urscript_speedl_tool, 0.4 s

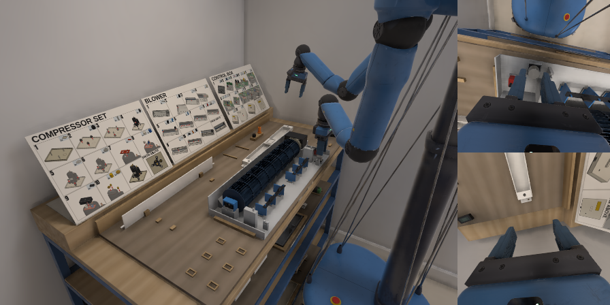R 355 442 1562, -10 99 13, -84 -15 53, 75. L 408 594 1145, 0 100 0, -57 0 -82, 33. Base. Camera 666, -1 46 89, 100 2 0

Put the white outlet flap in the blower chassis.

speedl(in_tool([0.000, 0.000, 0.000, 0.00, 0.00, 0.00]), a=5) # right
rq_move(51) # right
speedl(in_tool([-0.018, 0.013, -0.137, 0.14, -0.10, 0.01]), a=5) # left
rq_move(167) # left
set_base([0.000, 0.000, 0.000])
